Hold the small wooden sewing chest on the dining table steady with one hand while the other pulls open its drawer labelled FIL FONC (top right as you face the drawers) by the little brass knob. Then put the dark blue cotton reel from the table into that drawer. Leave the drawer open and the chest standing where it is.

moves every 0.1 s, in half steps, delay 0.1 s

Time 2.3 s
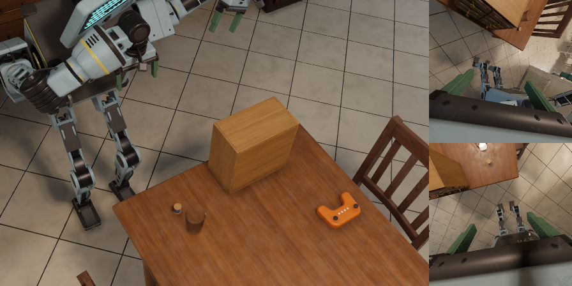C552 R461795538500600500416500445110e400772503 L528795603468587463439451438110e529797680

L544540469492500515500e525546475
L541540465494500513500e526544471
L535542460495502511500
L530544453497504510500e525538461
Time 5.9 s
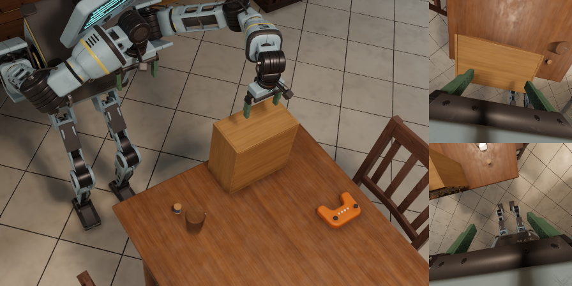C552 R461795538500600500416500445110e400773503 L562825544500600500416500446110e541784616

R514512500503502492495e489498495 L500510498
R520520500504502486500e479492491 L500516500
R524526501504502482495e477494489 L500518502
R528528499506504481500e484508484 L502522502
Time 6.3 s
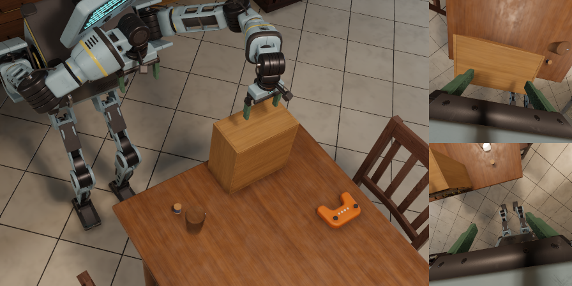C552 R464798538507600502416507446100e397772501 L562828544500600500416500446110e541785617

R531526498506504481494e490518483 L502526500
R532526500506504481500 L502526500
R532528504506504481495 L500528500
R531528508504502480500 L498526500
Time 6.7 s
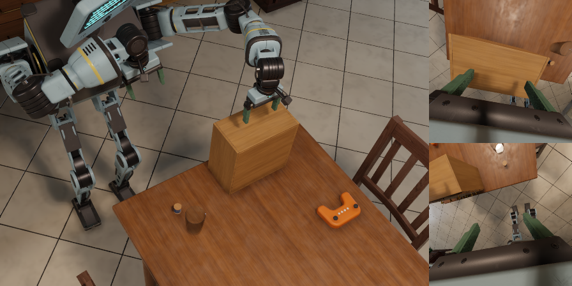C552 R470804538520598506416520449094e396775498 L563833544500600500416500446110e542787618

R531530508504502480495 L498526500
R532530506506504481500 L500526500
R532530506506504483495 L502524500
R531528508506502483500 L502522498
